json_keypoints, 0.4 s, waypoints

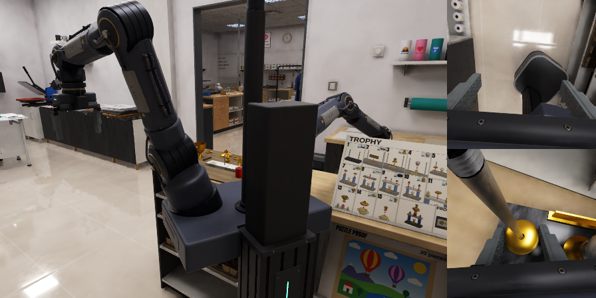R 35 -725 906, -50 30 -81, 52 85 -1, 47. L 277 438 1184, 0 0 -100, 50 -86 0, 110. Base. Camera -664 378 1361, 88 -40 -27, -42 -91 0
{"right": {"points": [94.9, -760.6, 1003.7, 17.0, -753.4, 906.7, 52.2, -696.2, 906.0]}, "left": {"points": [277.0, 438.2, 1304.3, 309.9, 382.2, 1184.2, 244.6, 494.7, 1184.3]}, "base": [0.0, 0.0, 0.000]}

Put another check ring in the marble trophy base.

{"right": {"points": [94.9, -760.1, 1003.8, 14.1, -757.2, 906.8, 55.3, -690.4, 906.3]}, "left": {"points": [277.1, 438.6, 1304.2, 309.9, 382.5, 1184.2, 244.6, 495.0, 1184.2]}}
